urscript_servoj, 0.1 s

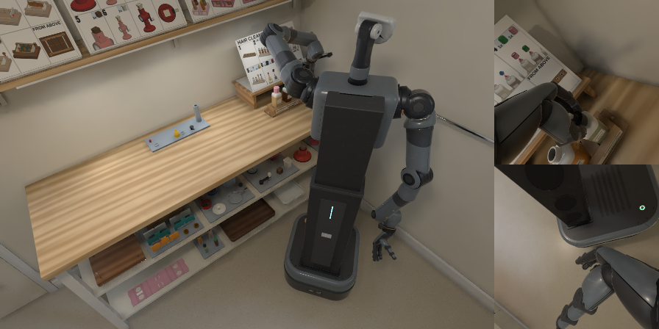R joints -22 20 -50 45 29 -41 -20, -119 -298 467, -80 -39 -46, 23 52 -82, 96, tips 17 -13 122, 29 106 123, 6 107 125, -18 107 121. L joints 103 64 -116 86 -105 56 -96, 649 268 1010, -1 0 -100, -83 -56 0, 23, tips 17 -27 123, 25 -67 124, 6 -66 123, -13 -41 58. Torso joints 707. Base. Camera -986 27 1896, 65 28 -70, 32 -94 -8
servoj([-0.3793, 0.3440, -0.8807, 0.7819, 0.5085, -0.7074, -0.3407]) # right
rq_move(0) # right
set_thumb([0.017, -0.013, 0.122]) # right
set_index([0.029, 0.106, 0.123]) # right
set_middle([0.006, 0.107, 0.125]) # right
set_ring([-0.018, 0.107, 0.121]) # right
servoj([1.8047, 1.1238, -2.0172, 1.4924, -1.8276, 0.9743, -1.6697]) # left
rq_move(195) # left
set_thumb([0.017, -0.027, 0.123]) # left
set_index([0.025, -0.067, 0.124]) # left
set_middle([0.006, -0.066, 0.123]) # left
set_ring([-0.013, -0.041, 0.058]) # left
set_torso([0.707])
set_base([0.000, 0.000, 0.0000])

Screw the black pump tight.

servoj([-0.3797, 0.3445, -0.8806, 0.7818, 0.5094, -0.7070, -0.3418]) # right
servoj([1.7539, 1.2515, -1.9891, 1.5355, -1.7641, 0.7107, -2.1269]) # left
rq_move(235) # left
set_thumb([0.018, -0.046, 0.117]) # left
set_index([0.024, -0.055, 0.120]) # left
set_middle([0.006, -0.057, 0.120]) # left
set_base([0.000, 0.000, -0.0001])
